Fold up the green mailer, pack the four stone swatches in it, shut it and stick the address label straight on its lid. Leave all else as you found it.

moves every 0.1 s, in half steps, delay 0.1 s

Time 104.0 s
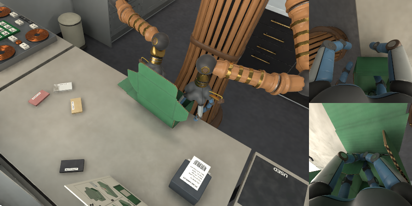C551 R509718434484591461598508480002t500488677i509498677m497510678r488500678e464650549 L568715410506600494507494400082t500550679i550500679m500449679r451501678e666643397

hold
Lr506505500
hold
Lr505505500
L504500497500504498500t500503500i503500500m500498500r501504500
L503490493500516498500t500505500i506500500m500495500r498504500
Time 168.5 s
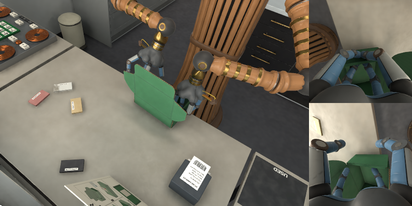C551 R501698445467590472594527478119t500429679i571500679m501568679r429500679e452628540 L552708403490598485504486401007t500511675i509500675m493485677r483496677e662637393

R457452544509512482500t500501500i499500500m499499500r501500500
R435476560509512482500t500507500i491500500m500491499r509500500 L500504498
R417498561509512482500t500503500i497500500m500499500r503500500 L494502491500498498500i477499483m507527482
R405512551511514484500t500504500i494500500m500494500r506500500 L486500480500496498500
R396518534513516483500i499500500m500503500r500500501 L481500471500494500500
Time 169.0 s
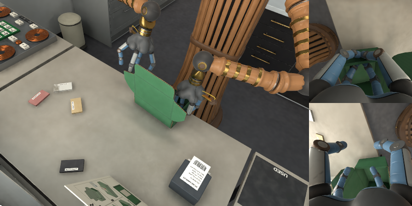C551 R485690458480596483594514469109t500434679i565500679m500562679r435500679e449623563 L551708401491598485505486401007t500511675i510501675m493485677r483496677e660637393

R394522520513516482500t500503500i498500500m500501500r502500500 L480500467500494500500
R398526509513516482500t500503500i495500500m500497500r505500500 L478498469498494500500
R412526505513516482500t500501500i499500500m500499500r501500500e497492492 L479498471498494500500
R438522505511514484500t500501500m500500501 L484498476
R463514506509510490500i501500500m500501500r499500500 L489498484500496500500t500489493i484498489m504518489r518503489
